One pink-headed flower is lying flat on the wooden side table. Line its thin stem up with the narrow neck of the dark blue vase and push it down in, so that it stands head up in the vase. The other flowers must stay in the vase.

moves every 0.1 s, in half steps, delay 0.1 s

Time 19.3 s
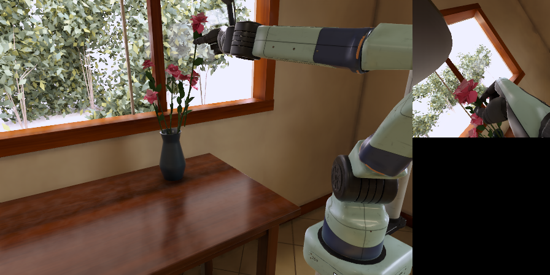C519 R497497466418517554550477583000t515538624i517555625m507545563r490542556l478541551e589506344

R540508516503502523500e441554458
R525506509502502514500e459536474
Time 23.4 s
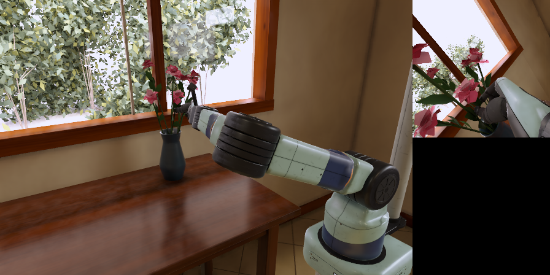C519 R473558510419521555553487584000t516538624i517555625m507545563r490543556l478542551e519543365

Rt500496500i500504500
Rt500496500i500505500
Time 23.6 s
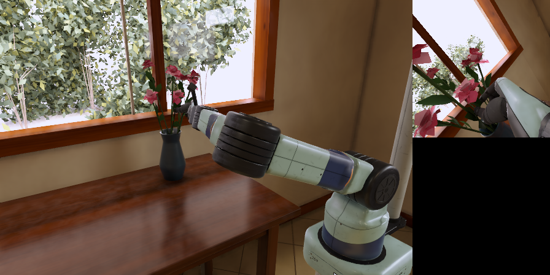C519 R473558510419521555553487584000t516537625i516556626m507545563r490543556l478542551e519543365

hold
Rt500497500m500500502r500499502l500499501
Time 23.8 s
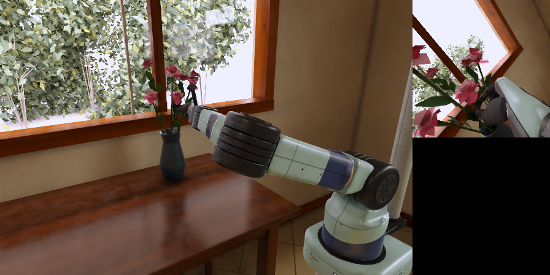C519 R473558510419521555553487584002t516535624i516559625m507545563r490543556l478542551e519543365

hold
R505498495t500499500
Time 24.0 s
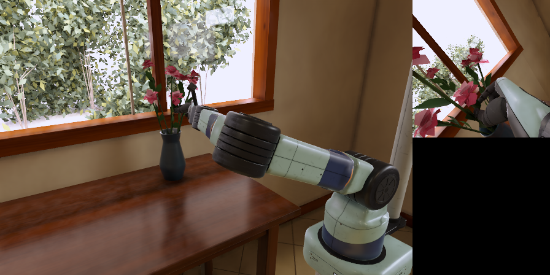C519 R473558510419521555553487584005t516533625i516561626m507545563r490542556l478542551e519543365

R512496485m500500502r500500502l501500501
R526490471l501499502
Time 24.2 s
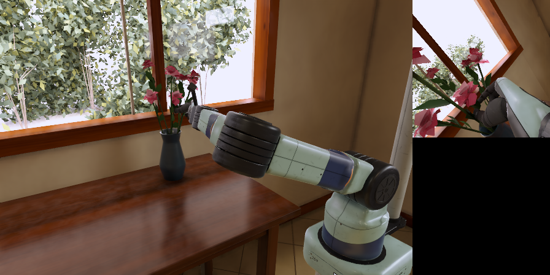C519 R473558510419521555553487584006t516532624i516561626m507545565r490542558l478541552e519543365

R540484455i499500500m500501503r500500503l501499504
R554480441t499500500m500499506r500500504
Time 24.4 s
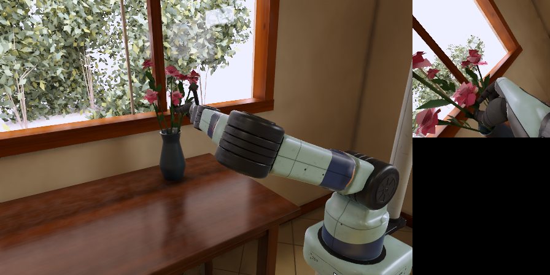C519 R475558507419521555553487584006t516532625i516561626m507545566r490542559l478541553e521542363

R562476430l500500503
R562478432m499499503r500500503l500500503
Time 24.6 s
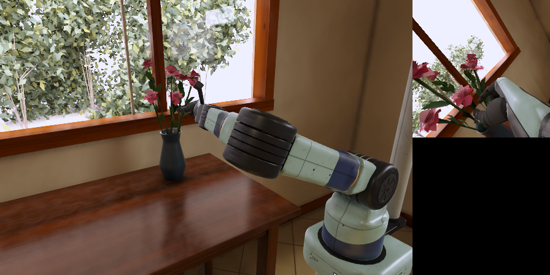C519 R480556502419521555553487584006t516532625i516561626m507545568r490542561l478540555e525539358

R555480439m499500502l500500502
R538486459m500500502r500500502
